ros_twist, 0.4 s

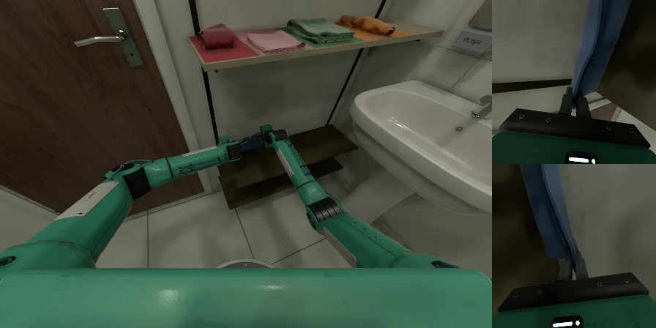R 857 -81 544, 77 31 -56, 52 21 83, 7. L 777 118 544, 77 30 -56, -52 -21 -83, 9. Base. Head 0 50. Camera 132 0 1155, 64 0 -77, 0 -100 0

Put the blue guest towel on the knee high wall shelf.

right_twist: {linear: {x: 0.003, y: 0.003, z: -0.071}, angular: {x: 0.00, y: 0.00, z: 0.00}}
right_gripper: {position: 0.004}
left_twist: {linear: {x: 0.001, y: 0.002, z: -0.072}, angular: {x: 0.00, y: 0.00, z: 0.00}}
left_gripper: {position: 0.008}
cmd_vel: {linear: {x: 0.000, y: 0.000}, angular: {z: 0.000}}
head: {pan: 0.00, tilt: 0.00}
